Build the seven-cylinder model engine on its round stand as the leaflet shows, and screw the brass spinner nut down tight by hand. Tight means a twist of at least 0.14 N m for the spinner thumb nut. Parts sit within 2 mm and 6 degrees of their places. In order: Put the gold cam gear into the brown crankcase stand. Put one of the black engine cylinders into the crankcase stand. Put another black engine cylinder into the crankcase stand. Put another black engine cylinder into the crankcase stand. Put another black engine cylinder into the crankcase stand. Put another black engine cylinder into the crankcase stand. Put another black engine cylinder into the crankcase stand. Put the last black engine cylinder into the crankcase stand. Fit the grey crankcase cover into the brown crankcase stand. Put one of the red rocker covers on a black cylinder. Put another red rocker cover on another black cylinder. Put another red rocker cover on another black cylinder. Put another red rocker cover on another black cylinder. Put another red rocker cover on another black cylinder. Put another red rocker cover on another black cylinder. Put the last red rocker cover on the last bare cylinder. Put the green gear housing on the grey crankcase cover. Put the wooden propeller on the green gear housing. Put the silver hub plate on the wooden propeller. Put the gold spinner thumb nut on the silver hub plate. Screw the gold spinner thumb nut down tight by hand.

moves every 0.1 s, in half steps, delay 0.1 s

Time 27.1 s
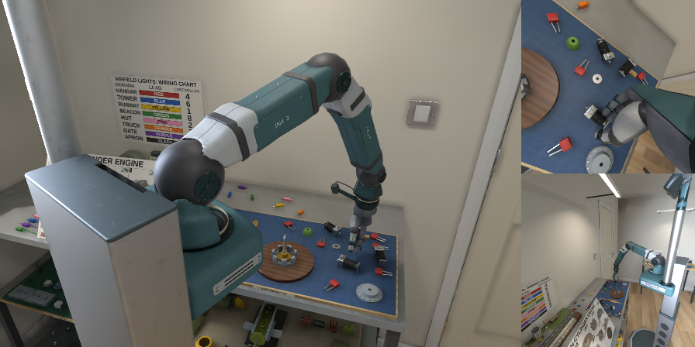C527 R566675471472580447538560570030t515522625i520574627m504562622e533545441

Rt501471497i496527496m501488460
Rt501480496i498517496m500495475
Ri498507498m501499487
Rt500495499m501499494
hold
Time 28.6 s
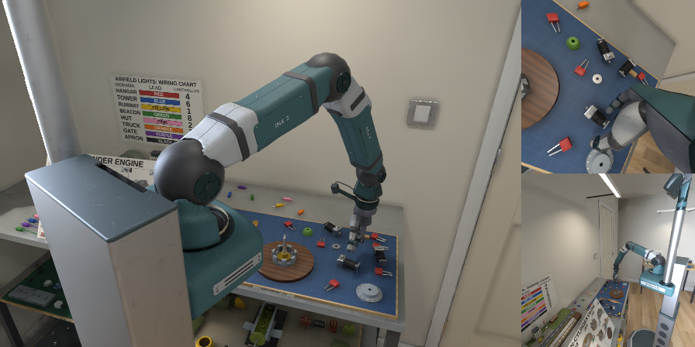C527 R566675471472580447538560570034t515512625i515578626m507544575e533545442

Rt500508500i500494500
Rt500498499i500496499
Rt500504498i501489498m500500498
Rt500503499i500497499m500500499
Rt500511499i500493499m500500498
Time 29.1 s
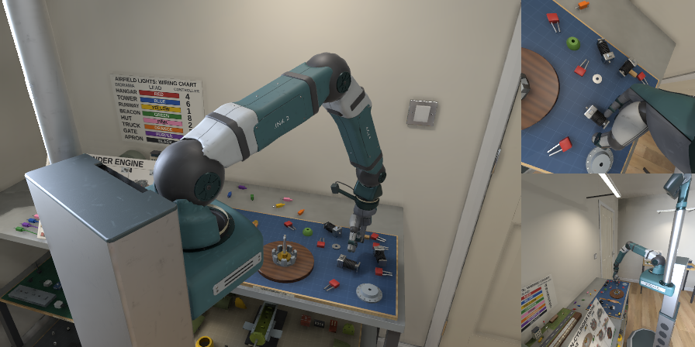C527 R566675471472580447538560570021t515519624i516568625m507544574e533545442

Rt499502501i499504501m500500501
Rt500503500i500498500m499500500
Rt500498501i500505501m499500501
hold
R500502500m500500501
R500506500t500499500
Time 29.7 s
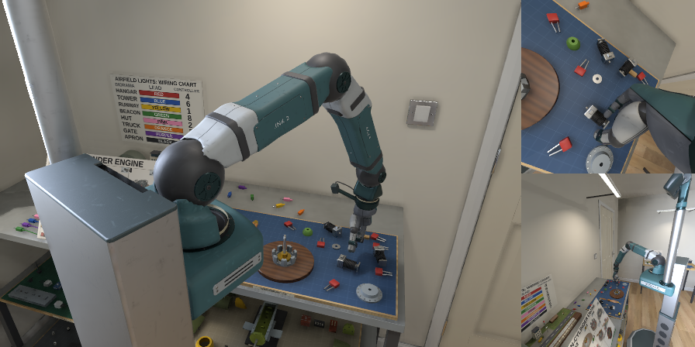C527 R566675471472580447538560570018t515524624i516569625m506544574e533545442

R500514500
R501522502
R501528502
R500532500
R500534500
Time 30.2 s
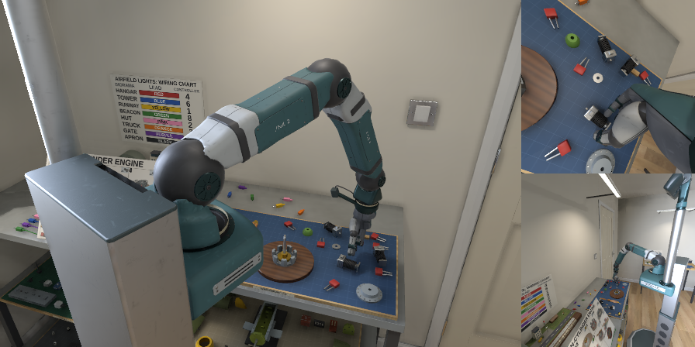C527 R566679471472580447538560570019t515523625i516571625m506544574e534548442

R500536500
R501532502
R500524500
R500514500
hold
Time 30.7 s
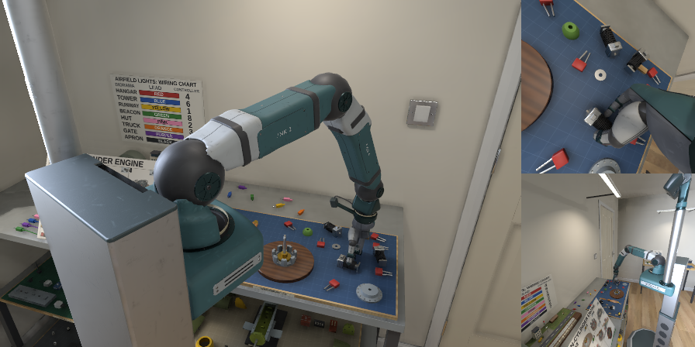C527 R566687471472580447538560570019t515523625i516569625m506544574e535555443

Ri499503501
Ri499504501
Ri499505501
Rt500506500i499498501
R496506495498502501500
Ri500497501
R498506494t500501500i500495500
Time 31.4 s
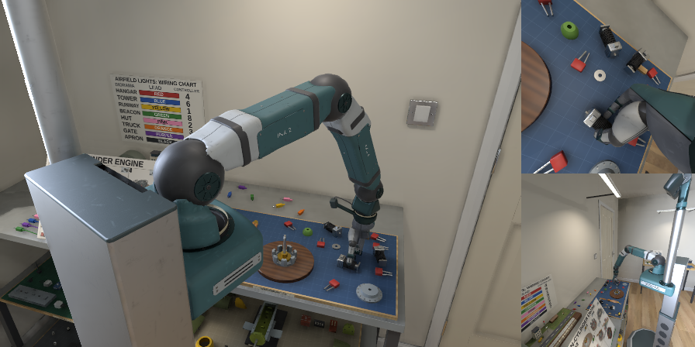C527 R566687471472580447538560571013t515526625i515565625m506544574e535556443

Rt501508498i501494498m500500499
Rt502516495i502487495m500500497
R496500495t502523493i503482493
R497492497m500500497
R497478497m500500497
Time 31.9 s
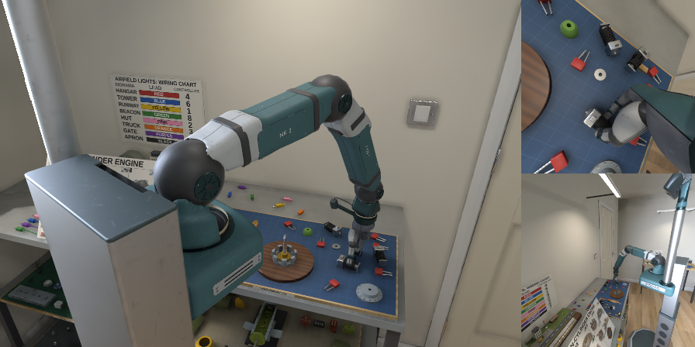C527 R566688471471580447538560570011t515527624i516563625m506544573e535556443

R500458500m500500497
R500438500i503481493m500500497
R500420500
R496410501500498500500m500500497
R490410500
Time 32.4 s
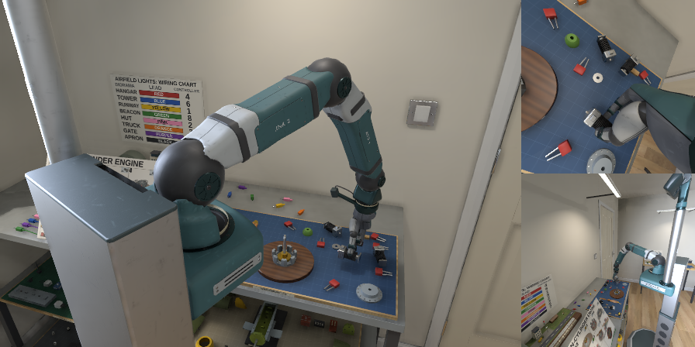C527 R566678471471580447538560570010t515528624i515563625m506544568e533546442

R473424502498494501500
R451444504498488501500m500500497
R428466507498482501500
R411482508498478501500
R401494509498476501500m500501498
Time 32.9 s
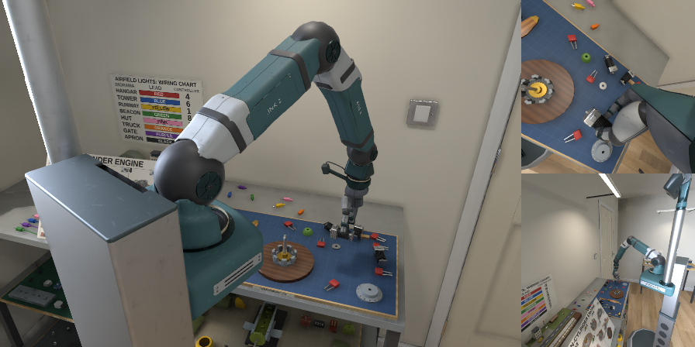C527 R559659471475580446534560573010t515528624i515563625m506544565e525529440

R395500508500472500500
R394500509500470500500
R393500508500470500500
R393500508498470501500
R394500506498468501500
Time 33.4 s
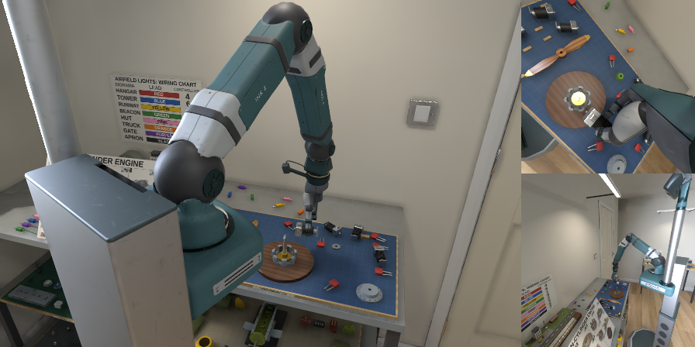C527 R531658474490580441514560579010t515529624i515563625m506545562e511522446

R400506507500468500500
R410514507500470500500
R429530504500476500500
R450550502500484500500
R473564502500490500500
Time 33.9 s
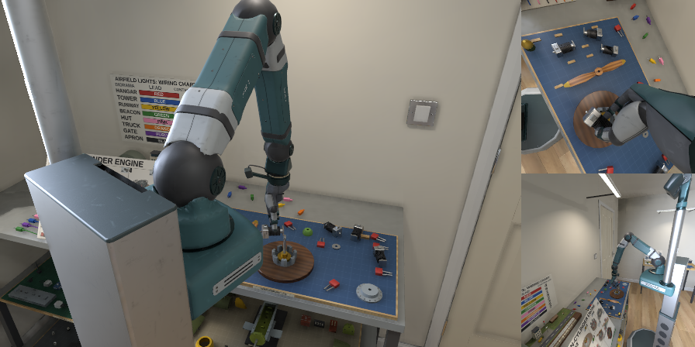C527 R508661475506580440492560580010t515529624i515563625m506545562e498521452

R488566502
R497558500
R500540500
R502522499
hold
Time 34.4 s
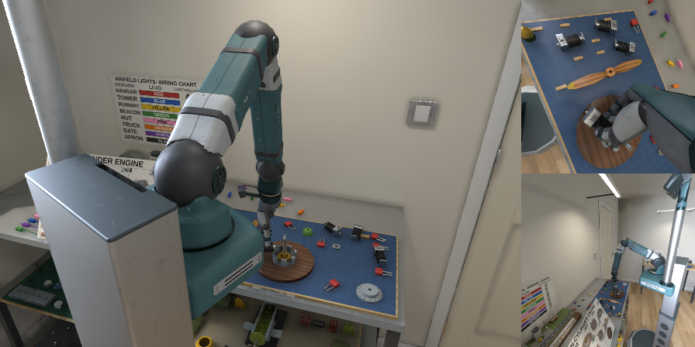C527 R504676476509580440489560579010t515529624i515563625m506545562e498532460

R500502500
R500500500
hold
R500502500502500499500
R496504501506500498500
R496504501509502498500
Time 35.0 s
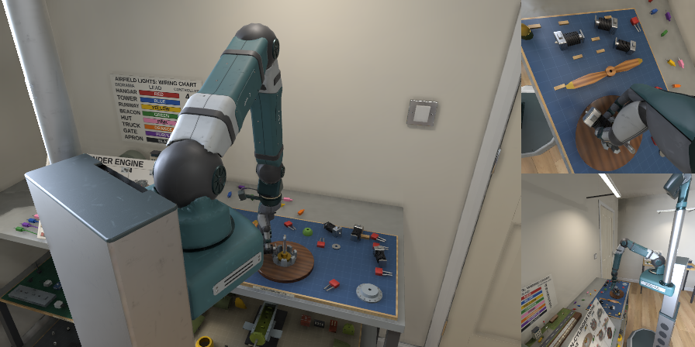C527 R504677476509580441489560579010t515529624i515563625m506545562e498533460

R498504501
R500506500
R500508500
R500506500
R503504500
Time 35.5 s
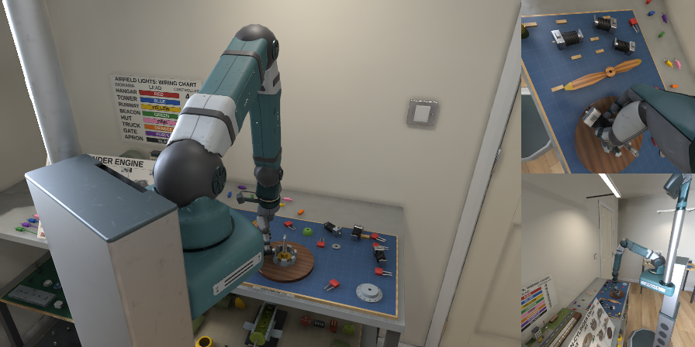C527 R504679476509582444490557582010t515529624i515563625m506545562e498534461

R503502500500500500500
R503502500
R503502500
R503502500
hold
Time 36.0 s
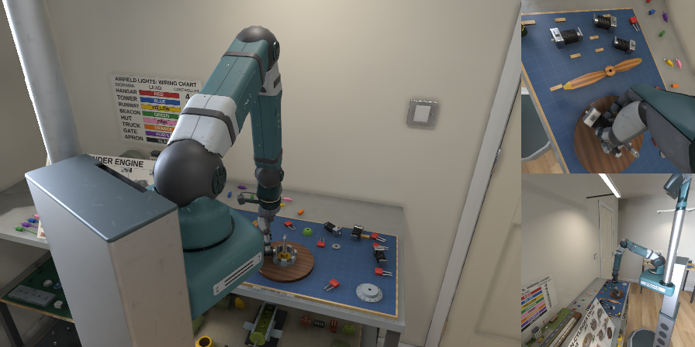C527 R504679476509582444490557582010t515529624i515563625m506545562e498535461

R500502500
R497504500
hold
R500504500
hold
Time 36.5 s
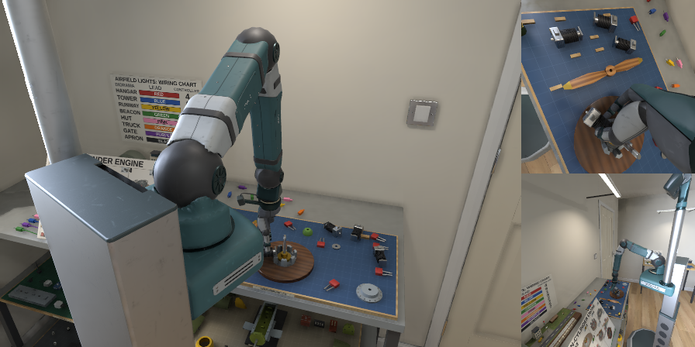C527 R504680476509582444490557582010t515529624i515563625m506545562e498535461

hold
hold
R500504500
R500508500
R500510500
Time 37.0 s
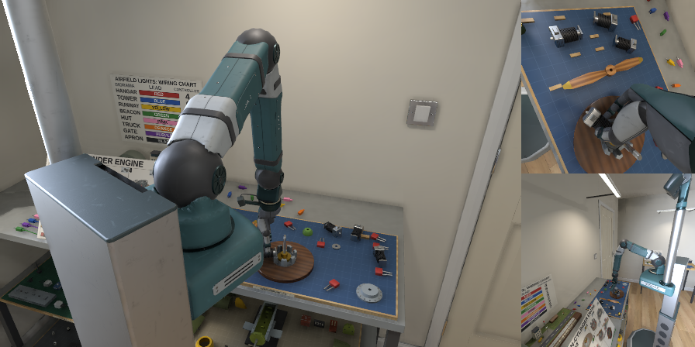C527 R504681476509582444490557582010t515529624i515563625m506545562e498536461

R500510500
R500512500
R500512500
R500508500
R500504500
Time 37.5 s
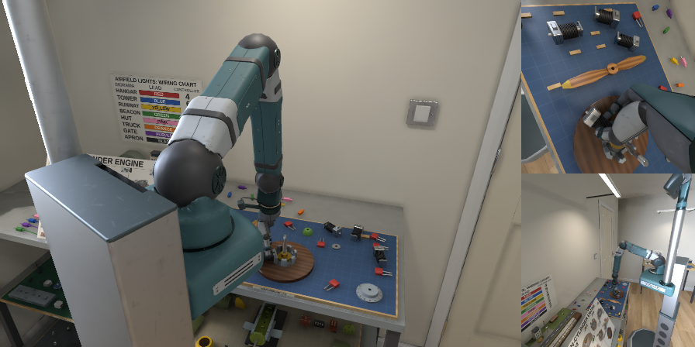C527 R504684476509582444490557582010t515529624i515563625m506545562e499538462

R500502500
hold
hold
Rt501510497i502490497
Rt500501500i500499500
Rt500498500i500502500
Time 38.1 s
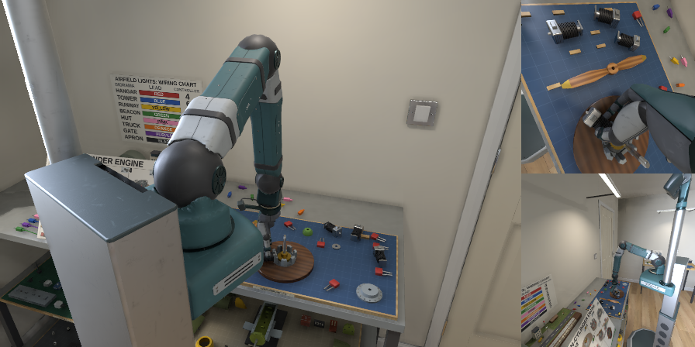C527 R504684476509582444490557582011t515528624i516563625m506545562e499539463

Rt500496500i500504500
Rt500495500i500506500m500500502
Ri500506500m500498507
Rt500498500m500498508
Rm500499508
R500500500i499504501m500500503
